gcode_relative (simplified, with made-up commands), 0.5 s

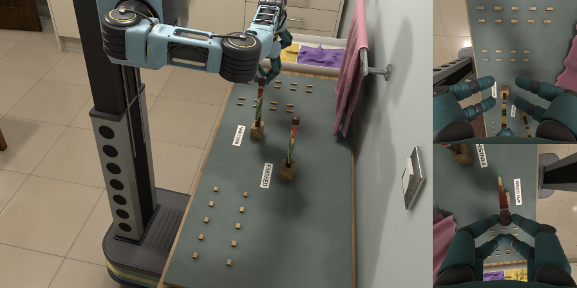R 363 93 244, 0 -1 -100, -100 9 0, 15, tips 18 -15 130, 19 16 131, -19 6 127, -19 -5 127. L 353 254 247, 0 0 -100, 100 6 0, 26, tips 19 21 109, 19 -21 109, -19 -21 109, -19 21 109. Base. Camera 527 -1064 976, -20 73 -66, 96 27 2

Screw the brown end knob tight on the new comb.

T1 G91 G1 X11.3 Y-8.0 Z-0.1 A0.0 B-0.1 C-44.4 S0.4
T2 G91 G1 X0.0 Y0.0 Z0.0 A0.0 B0.0 C0.0 S26.8
